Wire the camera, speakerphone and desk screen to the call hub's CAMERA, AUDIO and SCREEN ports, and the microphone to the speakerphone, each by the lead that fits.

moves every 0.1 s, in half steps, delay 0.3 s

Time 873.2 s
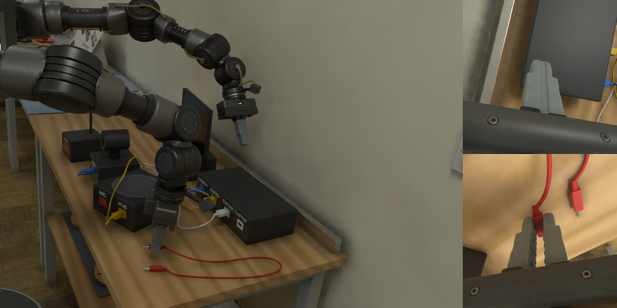C522 R476650470485599498503499400010e436555449 L525617560528585455415500448000e441546607

R462468525497578493500e487476461 L386482447524502515500
R462476527499580494500e488480467 L379500450524502515500
R462484527501580494500e489488471 L379516452526502515500
R464488528503580496500 L383544461525502517500
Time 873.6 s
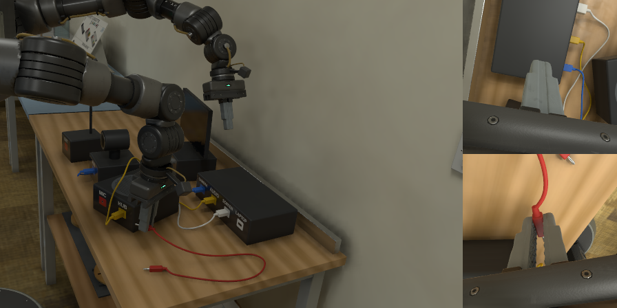C522 R469641474491600502452497412010e433549437 L509605549520592468414501449000e439529601

R462492527503582496500 L389566474523502517500
R462496529505580497500 L391578485522502514500
R461498533507580497500e494512487 L394576489520502512500
R459498533506578499500e497494493 L406568492516502511500
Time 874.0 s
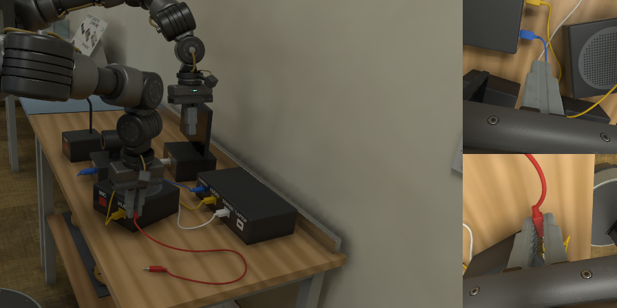C522 R461637480497600506412500453010e431546430 L484610541510598484413501450000e437521596

R459498533508578500500e498494498 L422562495513502509500
R457500534510576500500e500506500 L452554497507500505500
R456500536510570500500 L480546498504500503500
R457502532508556502500 L496530501
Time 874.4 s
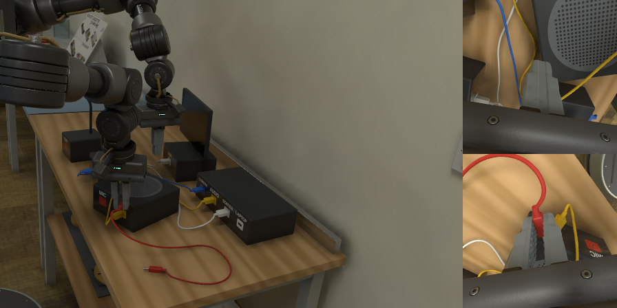C522 R452637487504599510400503509010e430548426 L464626538502600498413501451000e438525590

R462500527508542502500 L500516502
R472500519506528501500
R483500513502516500500 L500500500
R493500507500508500500
